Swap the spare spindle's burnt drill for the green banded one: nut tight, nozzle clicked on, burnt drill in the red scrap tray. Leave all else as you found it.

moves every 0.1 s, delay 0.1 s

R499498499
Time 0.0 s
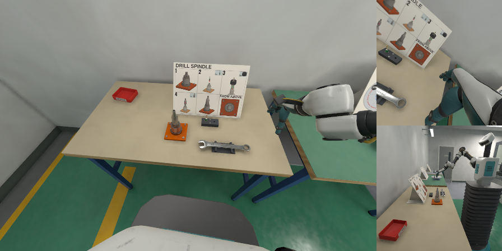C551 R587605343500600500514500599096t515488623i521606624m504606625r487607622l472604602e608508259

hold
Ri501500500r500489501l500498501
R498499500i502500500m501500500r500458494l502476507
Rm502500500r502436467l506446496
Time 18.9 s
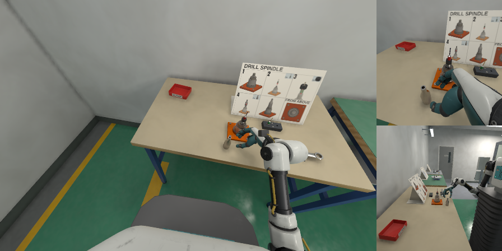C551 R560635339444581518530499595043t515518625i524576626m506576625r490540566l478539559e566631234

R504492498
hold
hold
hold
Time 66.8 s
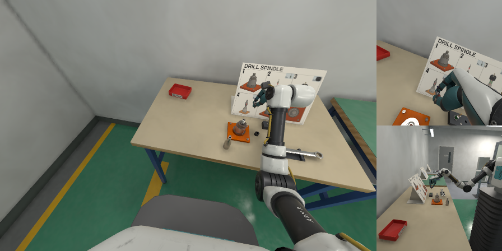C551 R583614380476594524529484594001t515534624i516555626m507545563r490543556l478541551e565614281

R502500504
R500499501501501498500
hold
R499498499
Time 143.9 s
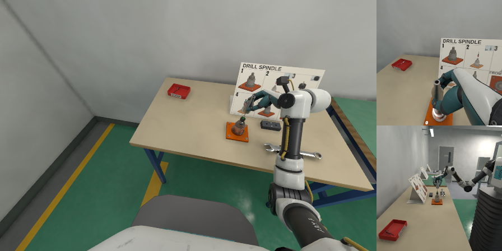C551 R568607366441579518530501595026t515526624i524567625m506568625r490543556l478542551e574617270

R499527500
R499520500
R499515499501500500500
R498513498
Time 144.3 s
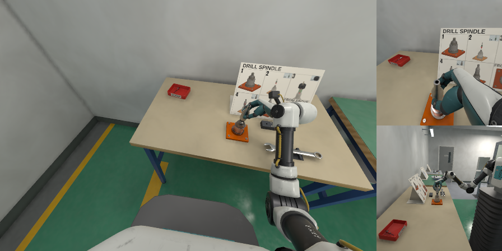C551 R568619366441579518530500595026t515526624i524567625m506568625r490543556l478542551e571621266

R498512498
R499510499
R499506500
hold
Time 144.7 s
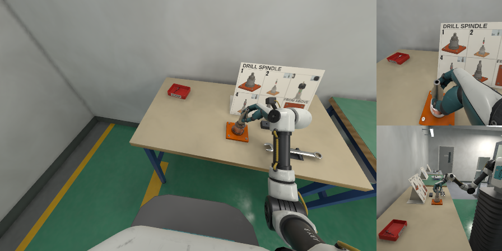C551 R568625366441579519530500595026t515526624i524567625m506568625r490543556l478542551e570623263

hold
hold
R499502499t502527491i498488496m500487495
R499504499t503532488i498485495m500484494
R499507498t503533487i498484495m499483493
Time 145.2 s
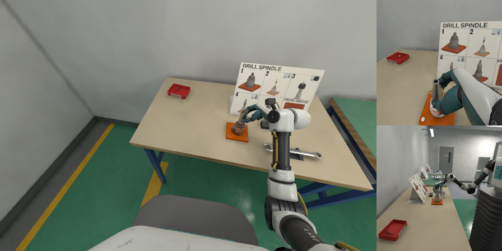C551 R568626366441579519530499595026t516526624i524567625m506567625r490543556l478542551e570623263

R499508498t502533487
R499510498i497484495
R499511498
R499513498
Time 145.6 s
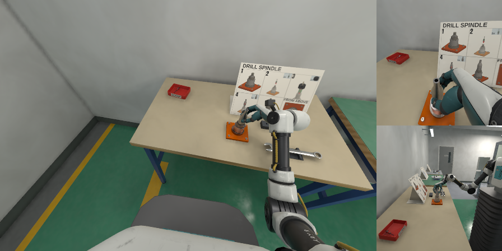C550 R569626366441579520530498595025t517527624i525567625m505567625r490543556l478542551e571623263

R499514498
hold
R499511498
hold
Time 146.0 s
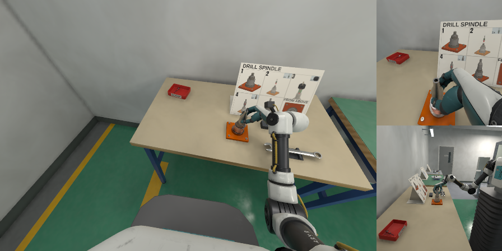C550 R569628366441578520530498595025t517527624i524567625m505567625r490543556l478542551e571623262

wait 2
R499506499
R499501499
R499497500
R499494500
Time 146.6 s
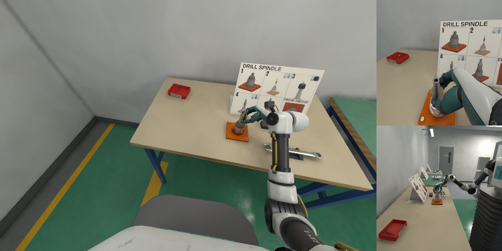C550 R569628366441579520530498595025t517527624i524567625m505567625r490543556l478542551e571623262

hold
R499495499t503533487
hold
hold
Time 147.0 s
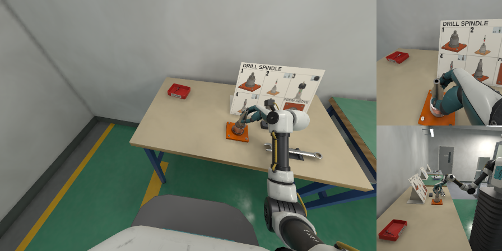C551 R568627366441579519530500595025t516527624i524566625m505567625r490543556l478542551e570623262

R499498499
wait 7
Rt503524492i499488497m501488496
Rt501507498i500497499m500496499
Rt500499500i500501500m500501500
R498498499t500497500i499503500m499503500
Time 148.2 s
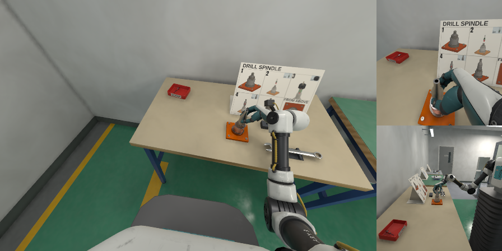C551 R568627366441579519530500595027t517526624i524567625m505568625r490543556l478542551e570623262

Rt500494500i499505500m500505500
Rt499482500i500519500m500519500r500500503l501498503
Rt499477500i500523500m501524500r500499504l501498506
Rt499482500i500518500m501517500r500498507l500499504
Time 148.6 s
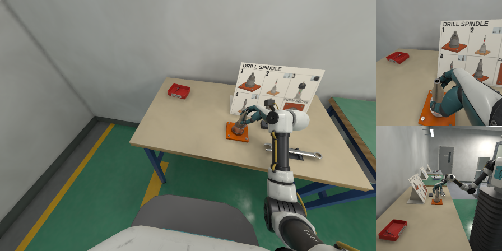C551 R568627366441579519530500595050t516514625i523579626m505580626r490543558l479540552e570623263

Rt500492500r500499504l500499502
Rt500498500r500500503l500500502
R500497499r500500502
R504491498r500500502
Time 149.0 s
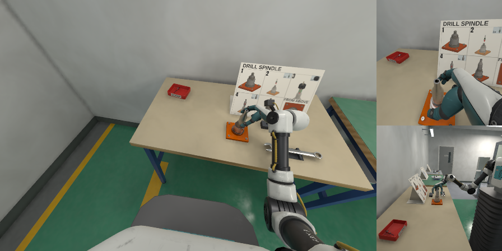C551 R568627366441579519530500595075t515502624i523592626m506592625r490542563l478539557e570623263

R509482496l500500502
R516473494r500499501
R522466492r500499501
R528460490r500499501l501500501
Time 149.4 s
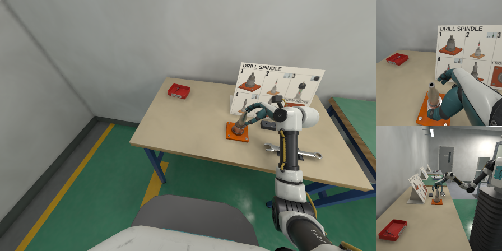C551 R573620364441579519530500595075t515501624i523592626m506592625r490541565l478539559e575621262

R530457489
R528459490r500500501
R523464491
R516473494
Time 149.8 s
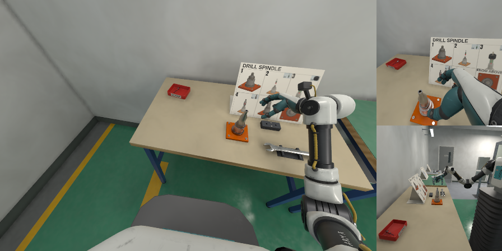C551 R584605361441579519530500595075t515501624i523592626m506592625r490540566l479539559e591612261

R510481496
R505490498
hold
hold
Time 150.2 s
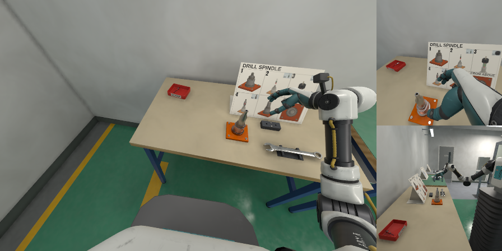C551 R589599360441579519530500595075t515501624i523592626m506592625r490540566l479539560e598606260

hold
hold
hold
hold
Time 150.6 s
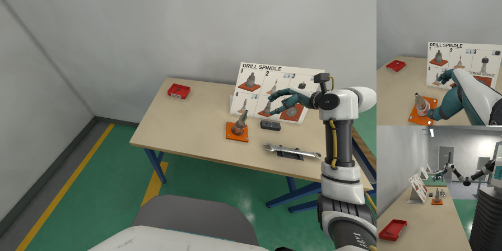C551 R589599360441579519530500595075t515501624i523592626m506592625r490540566l479539560e598606260

hold
hold
hold
hold
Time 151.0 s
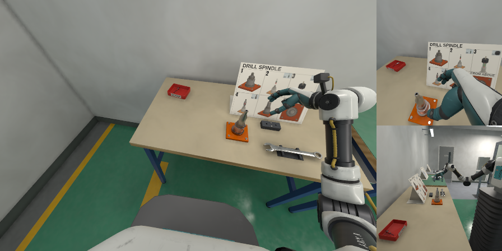C551 R589599360441579519530500595075t515501624i523592626m506592625r490540566l479539560e598606260

done
